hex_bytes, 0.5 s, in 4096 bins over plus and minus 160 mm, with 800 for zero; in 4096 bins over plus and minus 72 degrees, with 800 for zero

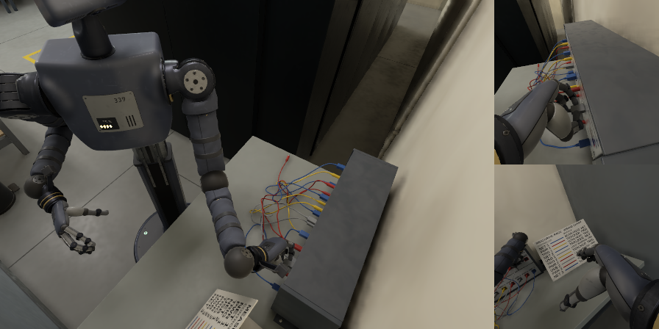R -413 737 355, 89 46 -3, 7 -20 -98, 96, tips 15 -12 123, 21 106 124, 4 106 125, -13 107 122, -28 104 102. L 148 807 282, 47 86 -18, -43 4 -90, 4, tips 16 -34 106, 20 -60 109, 6 -45 62, -10 -43 56, -22 -41 51. Base. Camera 979, 2 77 64, 100 -3 0

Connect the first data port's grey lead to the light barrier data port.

8008008008008008000008008008008008008008008008008008008008008008007BA7DA7D28077FC7FAD877D89118537CD6D685E80080381F80381181C7FB80C80D800800800
